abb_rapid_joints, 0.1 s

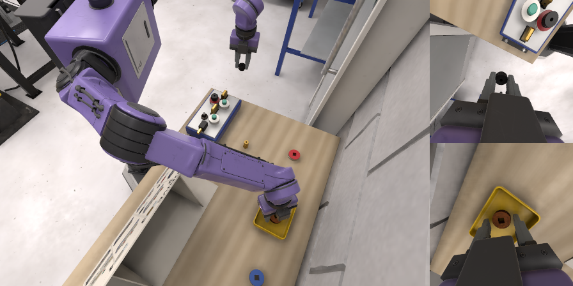R joints 119 39 21 73 -39 -54 91, 608 -422 844, 16 -6 -98, -90 -41 -13, 51. L joints 114 34 70 107 79 95 124, 459 90 967, 0 0 -100, -99 10 0, 26. Torso joints 721. Base. Camera 461 -618 1549, -9 51 -85, 99 13 -2
T_ROB_R: MoveAbsJ [118.8,39.0,21.4,73.5,-39.1,-54.1,90.9], vmax, fine, tool0;
T_ROB_R: g_MoveTo 50.9;
T_ROB_L: MoveAbsJ [114.1,33.8,69.9,106.9,79.0,94.5,123.6], vmax, fine, tool0;
T_ROB_L: g_MoveTo 26.2;
Set_torso [720.5];
Set_base [0.0,0.0,0.0];

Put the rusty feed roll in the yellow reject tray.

T_ROB_R: MoveAbsJ [124.6,39.2,20.3,75.6,-37.2,-58.2,92.2], vmax, fine, tool0;
T_ROB_L: MoveAbsJ [114.2,33.9,69.9,107.0,79.0,94.5,123.7], vmax, fine, tool0;
T_ROB_L: g_MoveTo 0.0;
